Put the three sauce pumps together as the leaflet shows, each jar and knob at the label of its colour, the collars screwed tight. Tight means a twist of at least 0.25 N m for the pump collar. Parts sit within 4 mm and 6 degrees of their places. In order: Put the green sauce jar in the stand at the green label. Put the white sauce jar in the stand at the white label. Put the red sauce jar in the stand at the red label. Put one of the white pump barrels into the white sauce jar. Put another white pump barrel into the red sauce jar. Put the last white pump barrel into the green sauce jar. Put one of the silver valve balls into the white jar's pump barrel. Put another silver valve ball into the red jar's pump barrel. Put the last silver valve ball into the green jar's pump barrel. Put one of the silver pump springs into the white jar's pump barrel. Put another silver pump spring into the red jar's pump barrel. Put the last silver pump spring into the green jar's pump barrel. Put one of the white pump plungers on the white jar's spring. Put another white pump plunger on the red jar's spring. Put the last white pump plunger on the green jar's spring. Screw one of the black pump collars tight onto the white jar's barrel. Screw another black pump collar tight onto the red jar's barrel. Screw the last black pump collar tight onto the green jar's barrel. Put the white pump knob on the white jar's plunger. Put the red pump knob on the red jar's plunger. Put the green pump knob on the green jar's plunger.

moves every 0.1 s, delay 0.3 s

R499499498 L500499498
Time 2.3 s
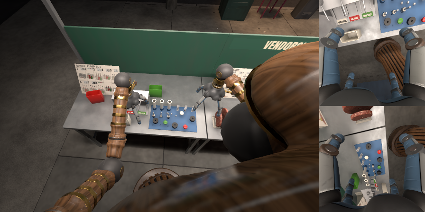C559 R582698378500600500412500452195t500390679i609500679m500609679r391500679e628640285 L455700365500600500588500548195t500610679i610500679m500390679r390500679e447663266

hold
L500498500
L501496502501501500500
R500499499 L502494504502503500500
L503492506503503500500
L504490507503504500500e496496507
L505489508503505500500e494495509
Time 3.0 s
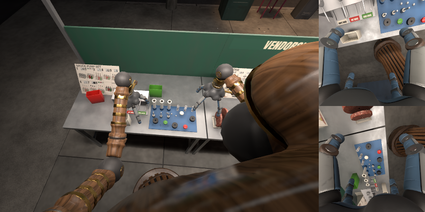C559 R582698378500600500412500452195t500390679i609500679m500609679r391500679e628640285 L455699366500600501588500547195t500610679i610500679m500390679r390500679e447663266

L505488510504505501500e496495510
L506486512505506501500e496495511
L507483514505507501500e495493512
L507481514505508501500e494492513
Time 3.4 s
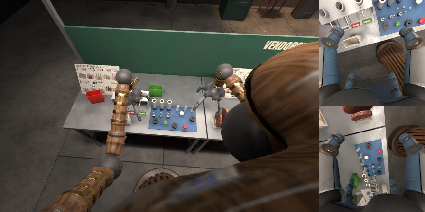C559 R582698378500600500412500452195t500390679i609500679m500609679r391500679e628640285 L457695370499600505591498541195t500610679i610500679m500390679r390500679e446662269

L507481514505509501500e493492513
L507480515506510502500e492492513
L507480515506510502500e491491514
L507479515506510503500e490490514
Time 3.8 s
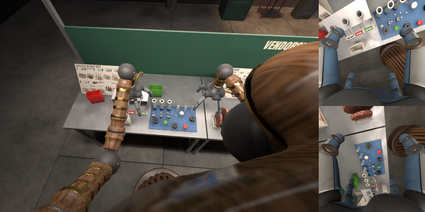C559 R582698378500600500412500452195t500390679i609500679m500609679r391500679e628640285 L460687377498599513595498530195t500610679i610500679m500390679r390500679e444659273

L507479515507511504500e488490514
L506480514507512504500e486489514
L505481513506512504500e485488514
L504481512505513505500e484487515
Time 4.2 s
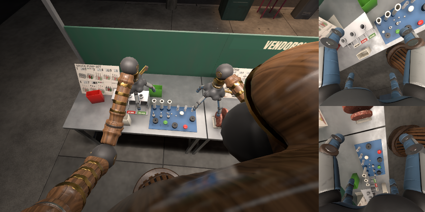C559 R582698378500600500412500452195t500390679i609500679m500609679r391500679e628640285 L464678385496597522599501514195t500610679i610500679m500390679r390500679e439656279

L504483511505513506500e483488514
L502486510505513506500e481487513
L500488508504513507500e479486512
L497491506504513508500e478486511
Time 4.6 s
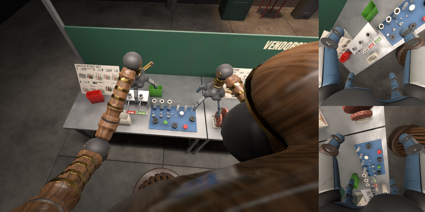C559 R582698378500600500412500452195t500390679i609500679m500609679r391500679e628640285 L466670392493595531599509494195t500610679i610500679m500390679r390500679e433651284

L494493504503514508500e476486510
L490494503502515509500e473484510
L484495501501515510500e470482509
L478495499500514511500e467481507
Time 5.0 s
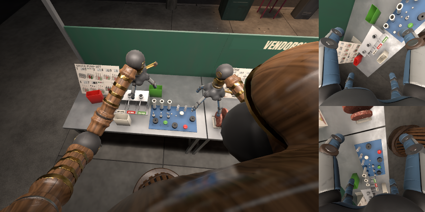C559 R582698378500600500412500452195t500390679i609500679m500609679r391500679e628640285 L466666396489591539594522475195t500610679i610500679m500390679r390500679e423645289

L472494497498514511500e466480505
L467493494497513510500e465480503
L463493491496513510500e463479500
L461494488495513511500e464479498
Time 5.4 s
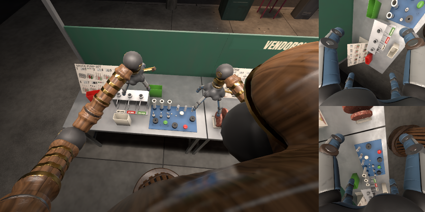C559 R582698378500600500412500452195t500390679i609500679m500609679r391500679e628640285 L460664398483589543583536457195t500610679i610500679m500390679r390500679e409638291

L459495486495511511500e465478496
L459497483494511511500e465478494
L458498480492511510500e466479492
L457500478491510510500e468479490
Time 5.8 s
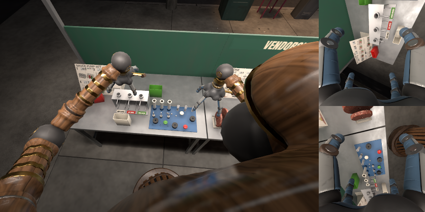C559 R582698378500600500412500452195t500390679i609500679m500609679r391500679e628640285 L442661394476587542562547438195t500610679i610500679m500390679r390500679e392630290

L457502476491509510500e469479488
L457504473490508510500e470479487
L458505471489508509500e471480485
L459505470489508508500e474481484
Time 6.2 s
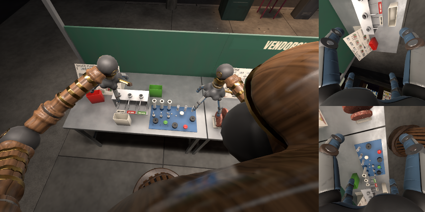C559 R582698378500600500412500452195t500390679i609500679m500609679r391500679e628640285 L425661386469587538544549425195t500610679i610500679m500390679r390500679e376621285

L460506469489507507500e476482483
L462507467489506507500e478483483
L464507467488505506500e480484484
L466506467488505505500e481484484
